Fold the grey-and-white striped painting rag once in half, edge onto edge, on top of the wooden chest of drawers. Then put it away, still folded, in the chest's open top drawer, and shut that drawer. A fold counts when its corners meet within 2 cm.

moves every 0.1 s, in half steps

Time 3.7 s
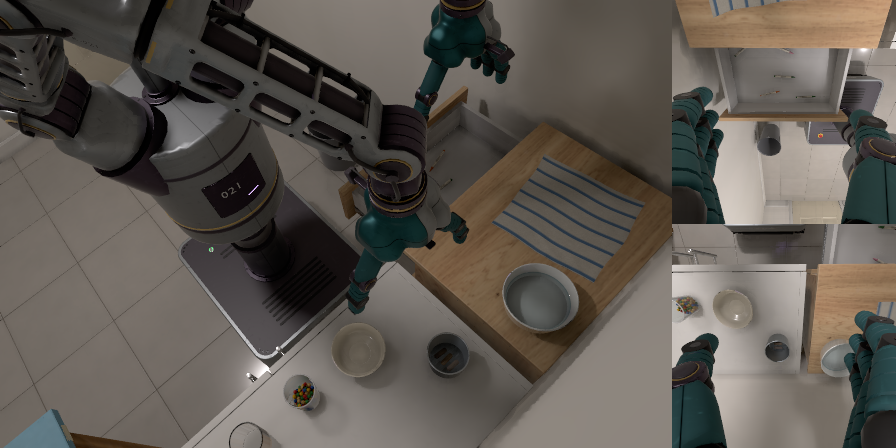C559 R497701347500600500575500566202t500381732i537616735m500616735r463616735e406549361 L533701448499600500425500434201t500620732i537383734m500383734r463383734e471530488

R497496501 L497496501t500499500i500501500m500501500r500501500
L513504492500510500500t500494500i500506500m500506500r500506500
L537516476500524500500t500488500i500512500m500512500r500512500
L554526466500534500500t500489500i500512500m500512500r500512500
R498498499 L558528466501536498500t500490500i500511500m500511500r500511500
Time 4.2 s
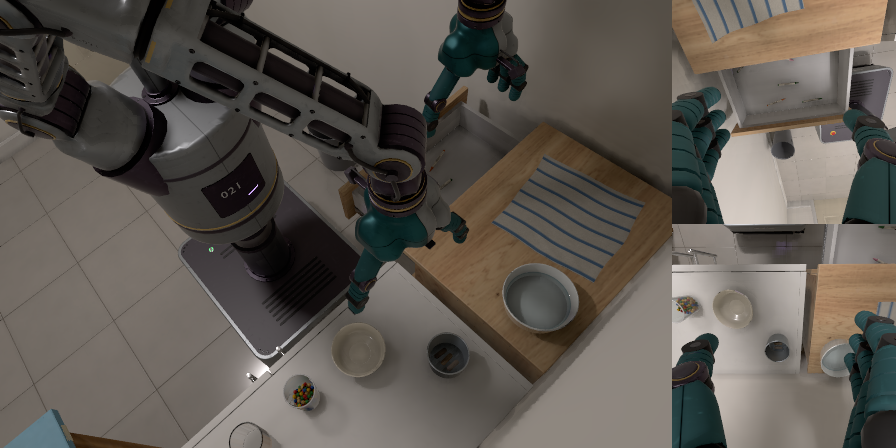C559 R497701347500600500575500566202t500381732i537616735m500616735r463616735e406549361 L542706443498600500413499450183t500608732i537396735m500396735r463396735e478534483

L556526465499536497500t500493500i500511500m500511500r500511500
L555526467499536497500t500494500i500511500m500511500r500511500
L555526467499536497500t500494500i500511500m500511500r500511500
L557526468498536496500t500493500i500511500m500511500r500511500
L558526466499534494500t500492500i500511500m500511500r500511500
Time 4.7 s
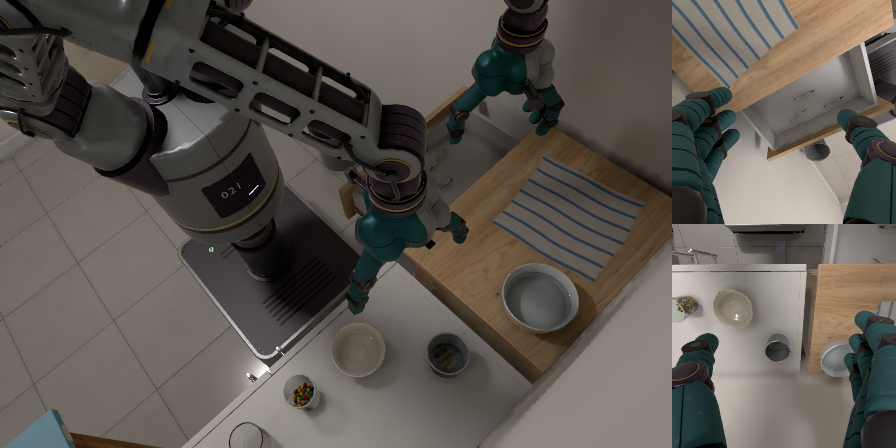C559 R497701347500600500575500566202t500381732i537616735m500616735r463616735e406548361 L558714434498600501401498483156t500598733i537413735m500413735r463413735e493545476

L557526468499534494500t500491499i500511500m500511500r500511500
L556526465499536494500t500491499i500511500m500511500r500511500
L556526465498536496500t500491499i500512500m500512500r500512500
L555524467498534496500t500490500i500512500m500512500r500512500
L558526466499534494500t500490500i500512500m500512500r500512500
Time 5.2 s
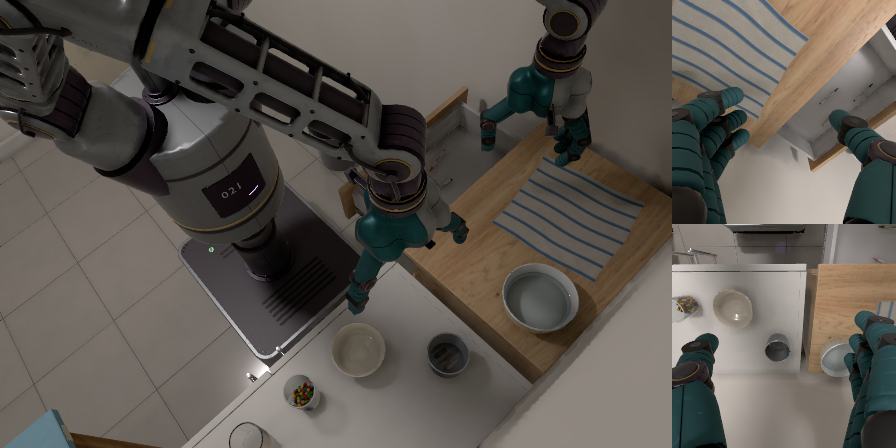C559 R497701347500600500575500566202t500381732i537616735m500616735r463616735e406548361 L574723424498600501402498518126t500585732i537431735m500431735r463431735e506559471

L557526468499536494500t500489500i500512500m500512500r500512500e542558487
L558526466499536494500t500489500i500512500m500512500r500512500
L557526468499534494500t500489500i500512500m500512500r500512500
L556526465498534496500t500489500i500511500m500511500r500511500
L554528466498536496500t500488500i500505500m500505500r500505500
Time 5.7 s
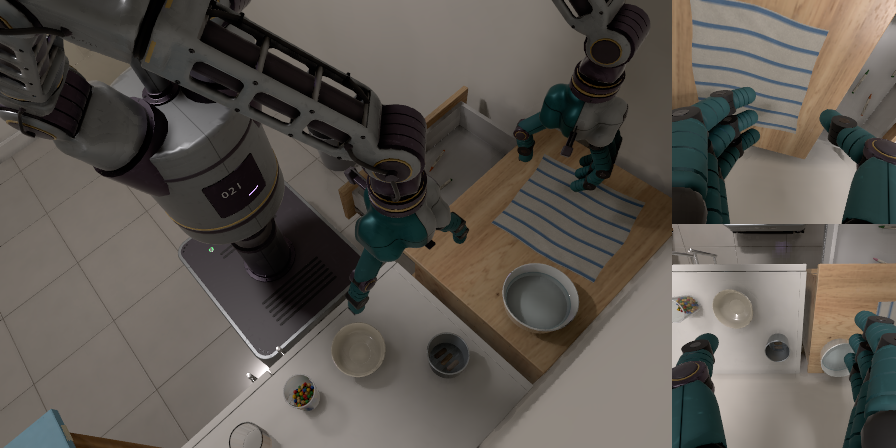C559 R497701347500600500575500566202t500381732i537616735m500616735r463616735e406548361 L589730416498600501412498548096t500571732i537446735m500446735r463446735e517575466

L550532471499536494500t500488500i500504500m500504500r500504500
L541546477499528494500t500488500
L532564480497516493500t500488500
L519572489497508493500t500499500i500502500m500502500r500502500
L507566497t500497499i500503499m500503499r500503499
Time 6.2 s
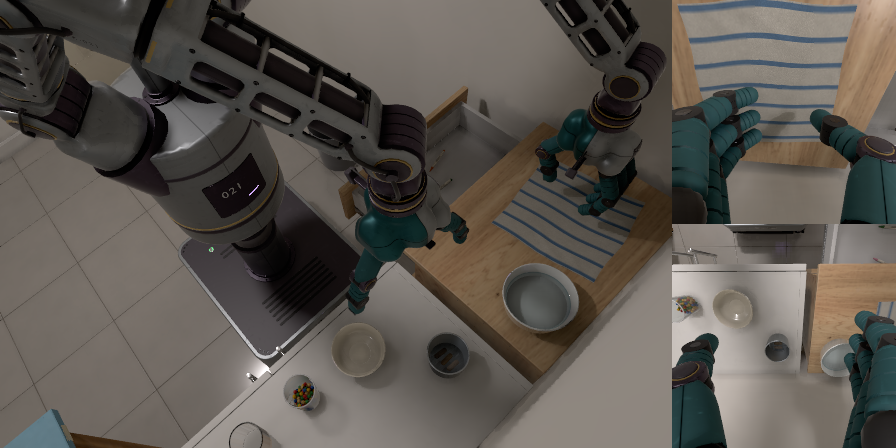C559 R497701347500600500575500566202t500381732i537616735m500616735r463616735e406548361 L600748409498600500425498567077t500556732i537450735m500450735r463450735e525594461

L497544501t500496500i500501500m500501500r500501500
Lt500496500i500501500m500501500r500501500
L497496501t500498500i500499500m500499500r500499500
Lt500498500
Lt500499500
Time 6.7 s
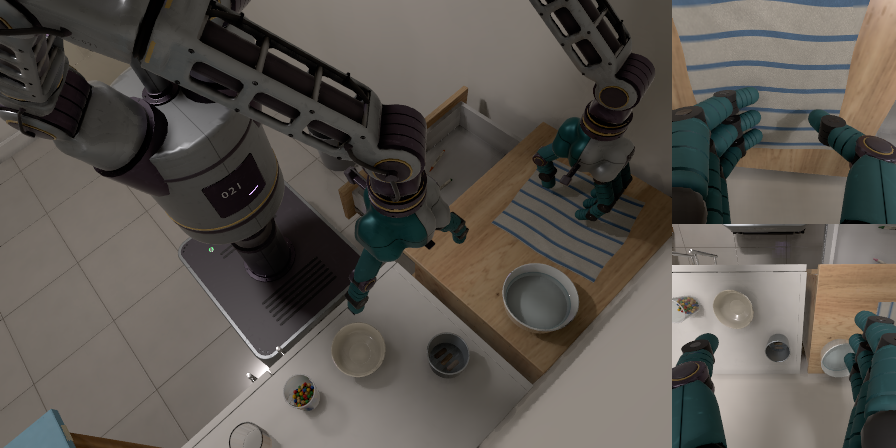C559 R497701347499600500575500566202t500381732i537616735m500616735r463616735e406548361 L600752410500600500425500566073t500553732i537451734m500451734r463451734e525597460

L498496499
hold
L496490499
hold
hold
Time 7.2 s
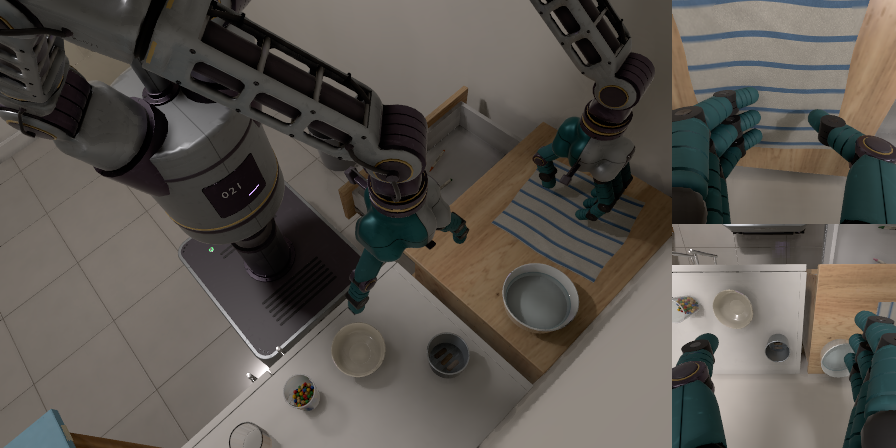C559 R497701347499600500575500566202t500381732i537616735m500616735r463616735e406548361 L600751409500600500425500566073t500553732i537451734m500451734r463451734e525596460

hold
L498508499
L498518499
L497522501
L496518499
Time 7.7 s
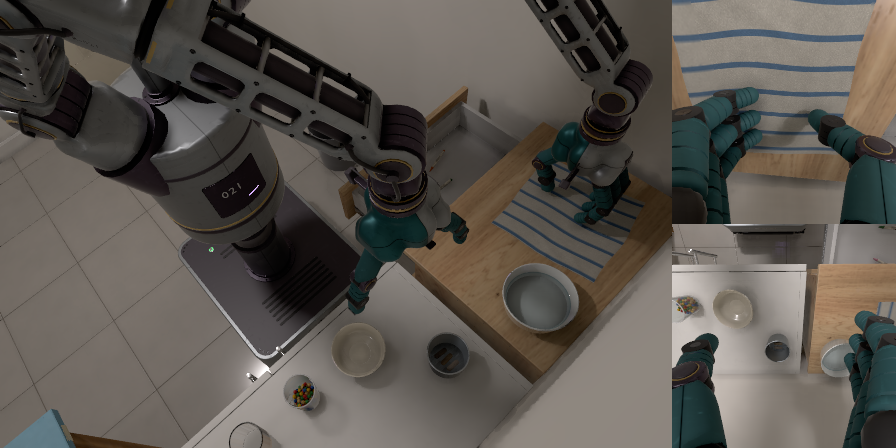C559 R497701347499600500575500566202t500381732i537616735m500616735r463616735e406548361 L600756409500600500425500566073t500553732i537451734m500451734r463451734e526599460

L494514501
L497508501
L497504501
hold
L497500501500500500500
